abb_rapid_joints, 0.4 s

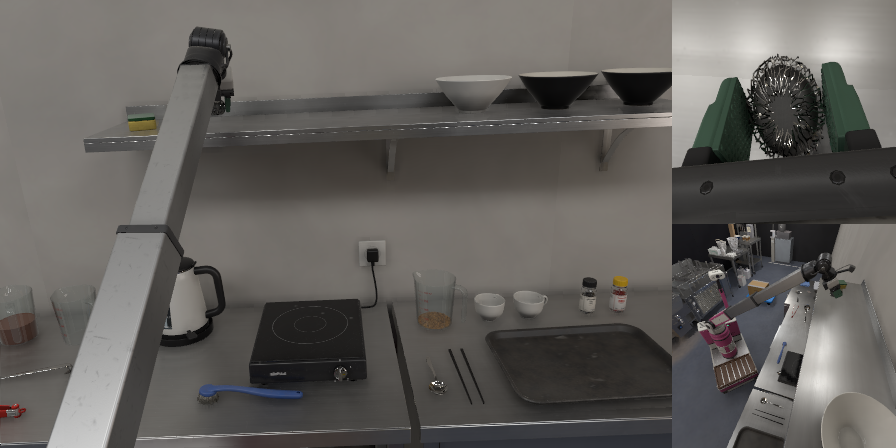R joints -39 127 374 388 12 -89 166, 814 749 664, 34 54 -77, 84 -54 -1, 49. Camera 43 -448 804, 66 68 -32, 70 -71 -4
MoveAbsJ [-38.6,127.1,373.9,388.0,12.0,-88.8,165.7], vmax, fine, tool0;
g_MoveTo 49.4;

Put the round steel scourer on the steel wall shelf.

MoveAbsJ [-38.5,126.5,381.5,395.6,12.1,-88.0,165.5], vmax, fine, tool0;
g_MoveTo 46.3;
